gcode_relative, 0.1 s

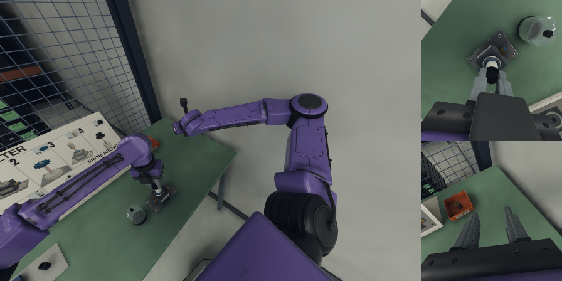R 603 -287 202, 80 -11 -59, -13 -99 0, 44. L 463 -74 110, 0 0 -100, 60 80 0, 20. Base. Camera 112 -54 612, 54 -47 -69, -66 -75 0

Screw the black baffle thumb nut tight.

T2 G91 G1 X0.0 Y0.0 Z0.0 A0.1 B0.0 C-1.5 S11.5
